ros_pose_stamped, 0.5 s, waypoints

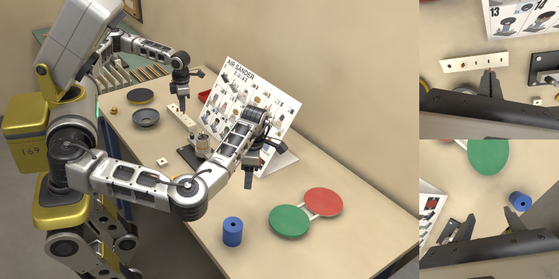R 516 -182 162, 0 0 -100, -35 -94 0, 64. L 403 330 92, 0 0 -100, 0 -100 0, 2. Base. Camera 220 -947 934, 18 77 -62, 97 -22 0
right_pose: {position: {x: 0.5158, y: -0.1823, z: 0.1621}, orientation: {x: 0.985, y: -0.175, z: 0.000, w: 0.000}}
right_gripper: {position: 0.0644}
left_pose: {position: {x: 0.4028, y: 0.3304, z: 0.0920}, orientation: {x: 1.000, y: -0.001, z: 0.000, w: 0.000}}
left_gripper: {position: 0.0020}
base: {forward: 0.0000, left: 0.0000, turn_left: 0.000}

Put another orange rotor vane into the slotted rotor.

right_pose: {position: {x: 0.5159, y: -0.1824, z: 0.1621}, orientation: {x: 0.985, y: -0.175, z: 0.000, w: 0.000}}
left_pose: {position: {x: 0.4173, y: 0.2168, z: 0.1364}, orientation: {x: 0.958, y: -0.288, z: 0.001, w: 0.002}}
left_gripper: {position: 0.0000}
base: {forward: -0.0002, left: 0.0000, turn_left: 0.000}
